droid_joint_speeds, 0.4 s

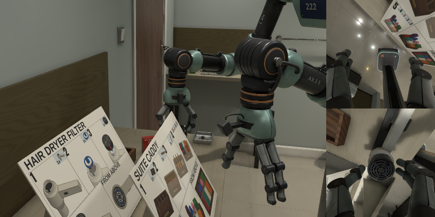R joints -3 19 103 19 -100 -164, 402 -330 170, 0 0 -100, -98 20 0, 70, tips 0 -44 145, 12 43 146, -12 42 146. L joints 21 -11 90 -11 -111 90, 517 170 252, 0 0 -100, 0 -100 0, 126, tips 0 75 145, 12 -74 147, -12 -74 147. Torso joints 915. Base. Camera 958 651 581, -44 -85 -29, -89 45 2

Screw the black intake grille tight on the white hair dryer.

[0.00, 0.01, 0.00, 0.01, 0.01, -0.01, 0.52, 0.000, 0.013, 0.000, 0.000, -0.013, 0.000, 0.000, -0.013, 0.000, 0.00, 0.00, 0.00, 0.00, 0.00, 0.00, 0.00, 0.000, 0.000, 0.000, 0.000, 0.000, 0.000, 0.000, 0.000, 0.000, 0.000, 0.000, 0.000, 0.000]
